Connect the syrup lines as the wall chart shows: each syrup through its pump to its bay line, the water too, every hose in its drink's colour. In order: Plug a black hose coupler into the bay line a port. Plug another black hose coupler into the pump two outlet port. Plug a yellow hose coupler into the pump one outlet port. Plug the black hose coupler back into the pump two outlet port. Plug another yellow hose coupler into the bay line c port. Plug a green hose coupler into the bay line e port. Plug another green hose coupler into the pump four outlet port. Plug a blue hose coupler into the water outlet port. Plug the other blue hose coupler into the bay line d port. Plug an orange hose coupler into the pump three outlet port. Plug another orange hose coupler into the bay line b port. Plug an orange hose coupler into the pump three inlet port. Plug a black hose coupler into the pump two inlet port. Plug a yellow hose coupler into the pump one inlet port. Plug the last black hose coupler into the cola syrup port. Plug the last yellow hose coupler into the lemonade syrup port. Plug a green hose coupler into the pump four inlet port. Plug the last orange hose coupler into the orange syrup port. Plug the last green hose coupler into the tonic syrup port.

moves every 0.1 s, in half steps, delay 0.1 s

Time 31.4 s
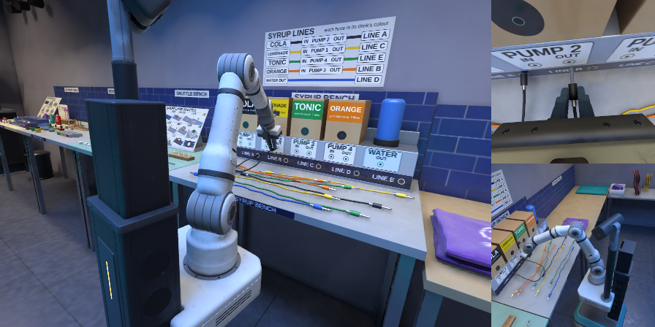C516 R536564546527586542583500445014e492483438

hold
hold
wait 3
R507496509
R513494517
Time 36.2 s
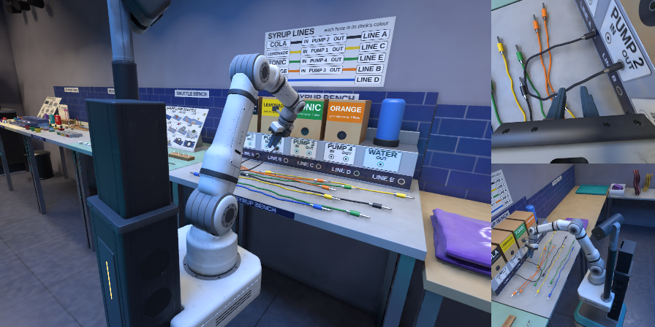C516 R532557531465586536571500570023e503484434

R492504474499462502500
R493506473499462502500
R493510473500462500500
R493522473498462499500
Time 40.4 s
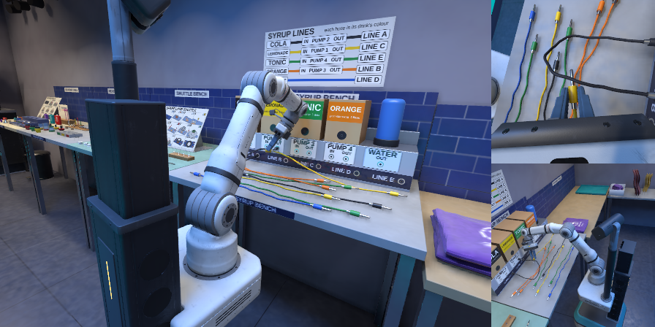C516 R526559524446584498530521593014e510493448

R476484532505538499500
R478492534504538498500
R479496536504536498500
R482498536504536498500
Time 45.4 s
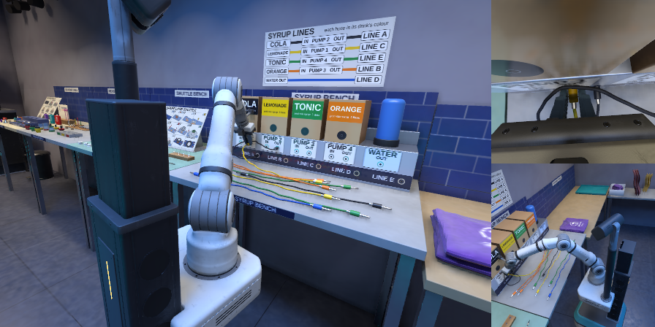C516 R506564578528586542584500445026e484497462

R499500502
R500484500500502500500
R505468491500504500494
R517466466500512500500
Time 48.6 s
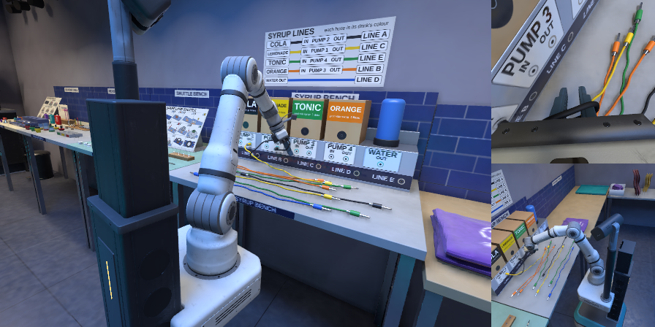C516 R555565526550586505504504400018e494484439

R505494487
hold
hold
R495488485497496501500
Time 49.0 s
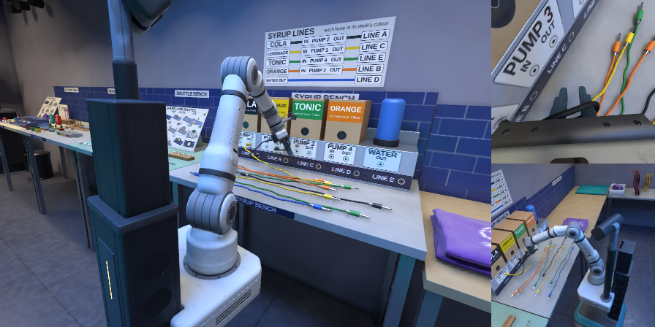C516 R555565526550587505504504400019e495485439

R482478487
R469468489495496501500
R464462490493496500500
R459452490
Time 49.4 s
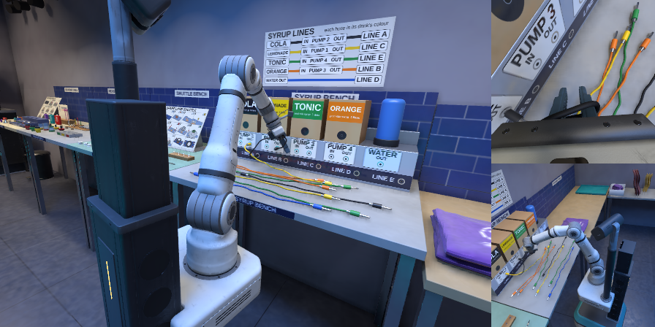C516 R549560527550587503504501400020e492484438

R458442485495496501500
R458436480
R461430475
R464422467
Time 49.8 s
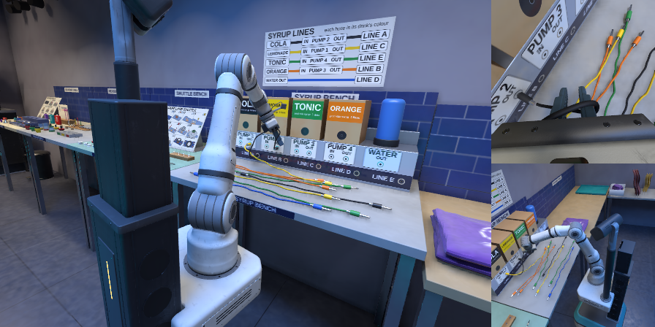C516 R541552527550587502505500400017e489482436

R464418463
R466420459
R499496486503500499500
hold
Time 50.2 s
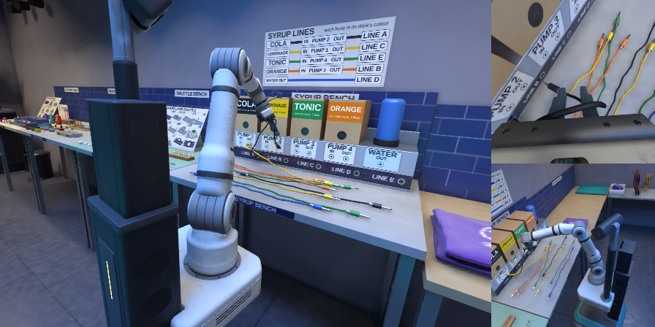C516 R536540522551586504505502400023e487481432

hold
hold
hold
hold
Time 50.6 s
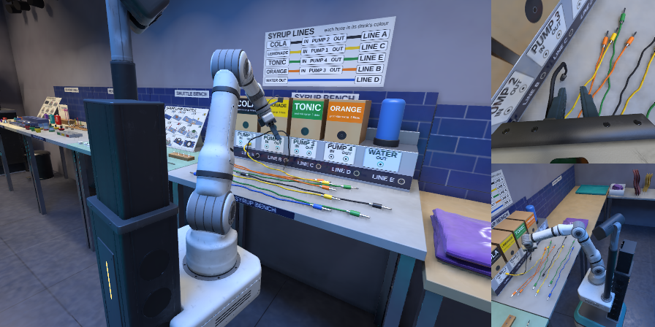C516 R539548526550586504504502400022e488481434

hold
hold
hold
hold
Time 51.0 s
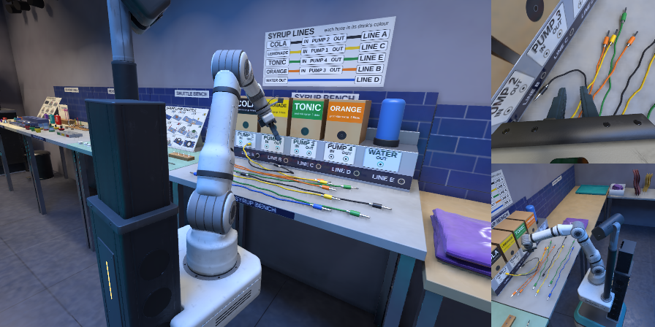C516 R539548526550586504505502400022e488482434

hold
hold
hold
R500486500500498500500
R502474501500494500500
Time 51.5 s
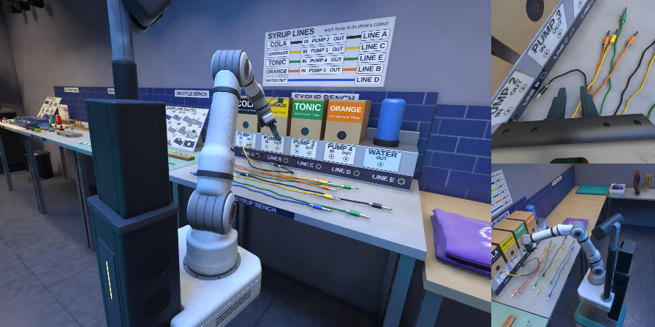C516 R539548526550586504505502400022e488482434

R507478504500484500500
R509494508500476500500
R511510509500470500500
R513520510500466500500
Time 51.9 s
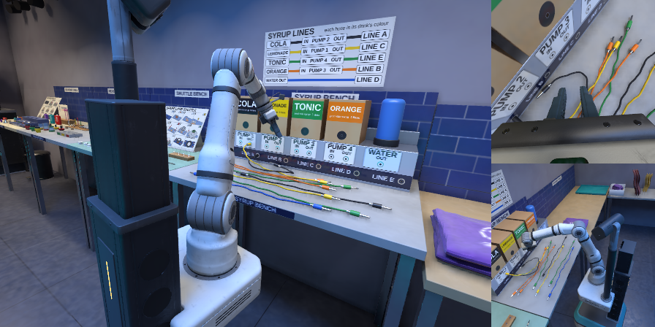C516 R540545527549586510518502402022e488481431

R513524510498462499500
R513524510498462499500
R512524512500464500500
R512524512500464500500
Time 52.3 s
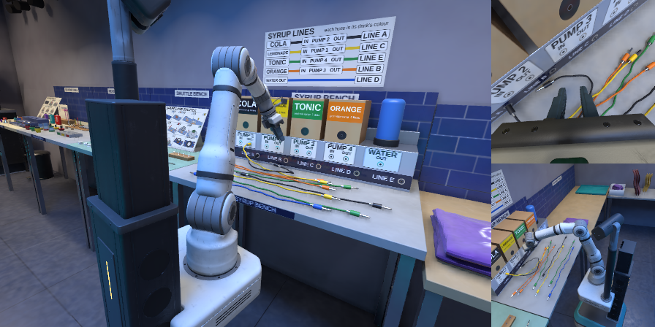C516 R543550529545586523544501410022e489480429

R510526511500464500500
R509526508500464500500
R511524509500464500500
R511524509499464502500
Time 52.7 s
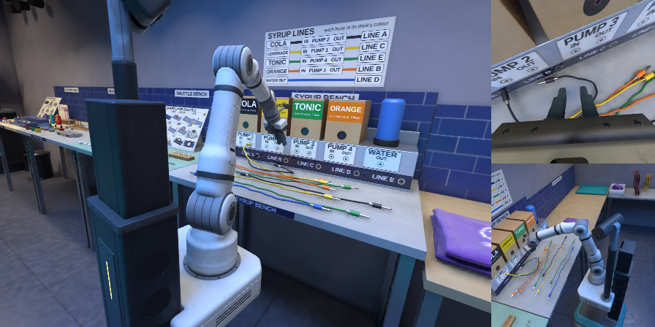C516 R545555531537586534566501425022e491480428

R510524511500464500500
R510526511500462500500
R509526508500462500500
R509526508500464500500
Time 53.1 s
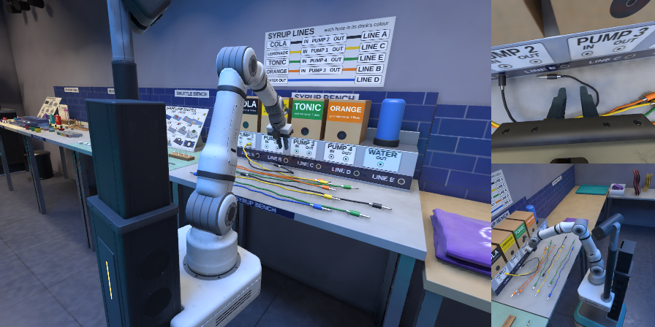C516 R548561534527587542584501446022e494481429

R509524508500464500500
R509524508500462500500
R509526508500462500500
R509526508500464500500
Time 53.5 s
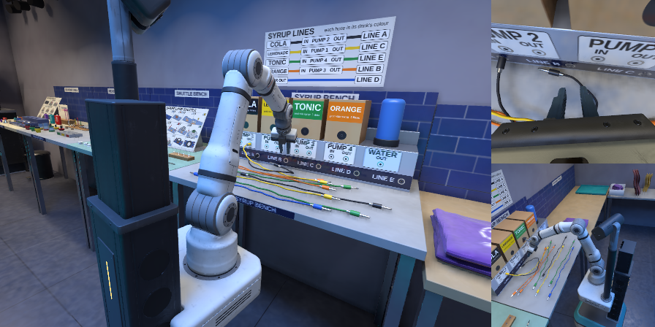C516 R549565535516587547594501467022e497482431

R509524508500464500500
R508524507498462499500
R509524505498462499500
R509526505500464500500
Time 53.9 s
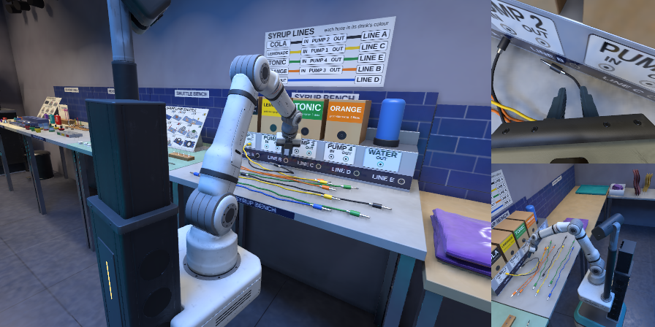C516 R552571537501587550600500497022e504485436

R509526505500468500500
R507524504500472500500
R505522503500480500500
R503522502501488498500
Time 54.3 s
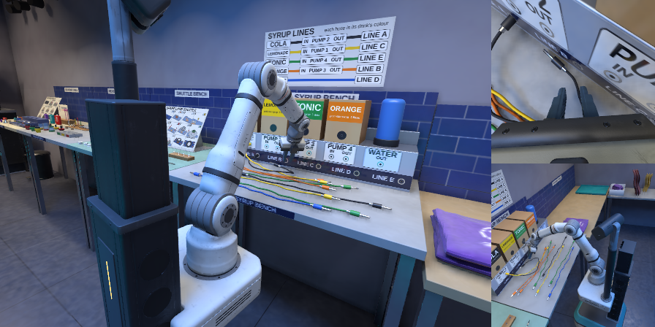C516 R553577538490587549598501519022e510489440

R500514500
hold
hold
hold
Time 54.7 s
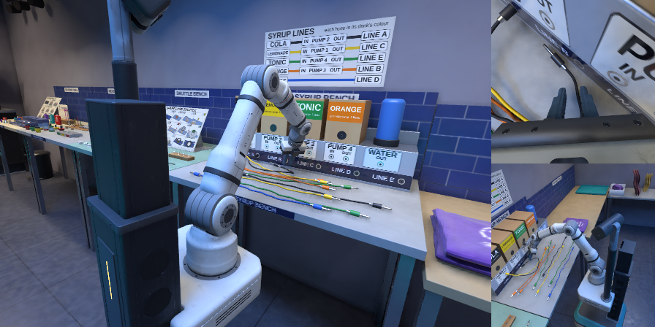C516 R554579538489587549597500523022e510489441

R503516502
R508532502501502503500
R508538502
R506532501
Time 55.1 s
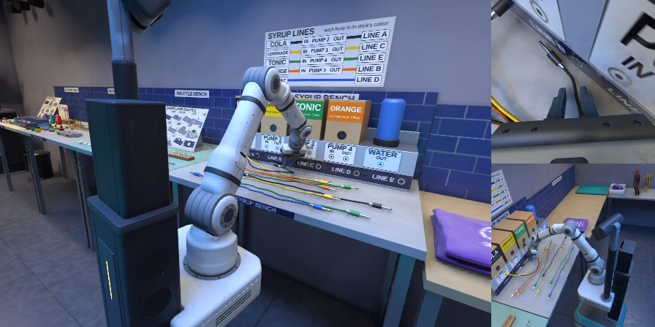C516 R555584539488587549598501522022e512491442

R503518502
R502508501
hold
R498500499500500500477
hold
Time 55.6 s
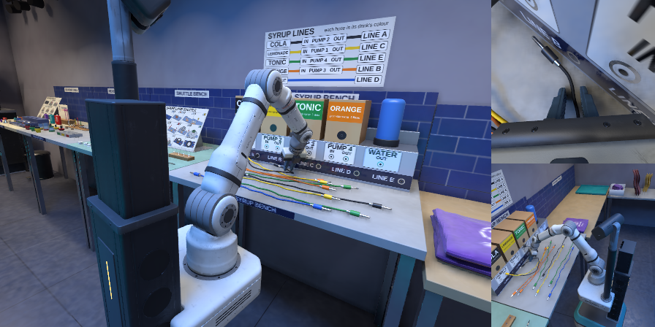C516 R555587539489586549598501522023e513492444

hold
hold
hold
hold
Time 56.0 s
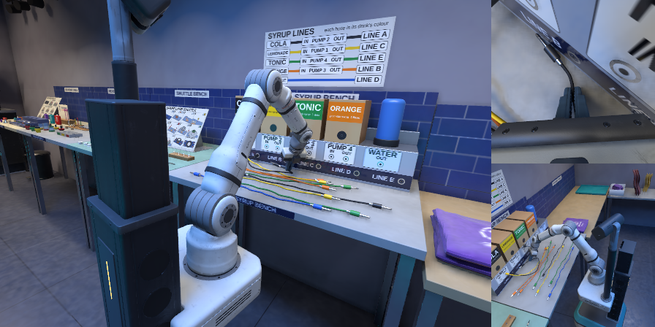C516 R555587539489586549598501522004e513492444

R498498499
R498492492
R495488481
R491490464
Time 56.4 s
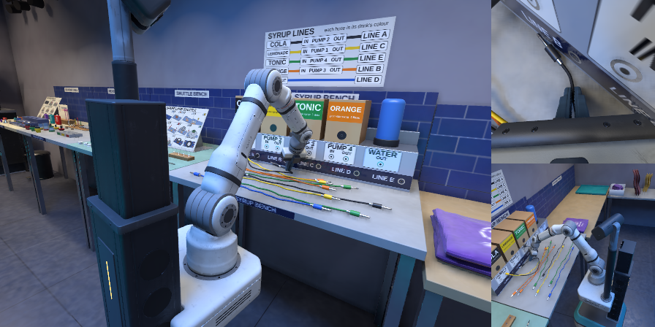C516 R555587538488586549598501522004e513492443

R486494452
R485496447
R486500448
R491506464
